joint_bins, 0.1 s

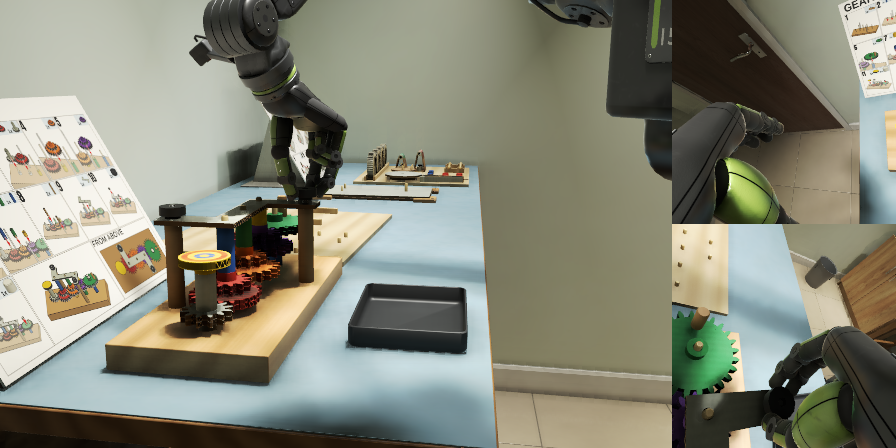R joints -64 138 39 95 118 -94 -168, 388 -342 974, 0 0 -100, -91 -41 0, 21, tips 15 28 124, 24 64 125, 6 65 124, -10 43 56, -22 42 51. L joints 108 6 -63 95 71 -115 81, 425 -45 1272, 0 0 -100, -100 0 0, 96, tips 15 12 123, 21 -106 124, 4 -106 125, -13 -107 122, -28 -104 102. Torso joints 472. Base. Camera 665 493 1108, -35 -91 -20, -93 36 0

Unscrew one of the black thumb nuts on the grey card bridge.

127 128 128 126 130 128 129 18 128 124 130 129 131 129 128 132 130 128 128 128 128 128 128 128 128 128 128 128 128 128 255 128 128 128 128 128 128 128 128 128 128 128 128 128 128 128 128 128 128 128
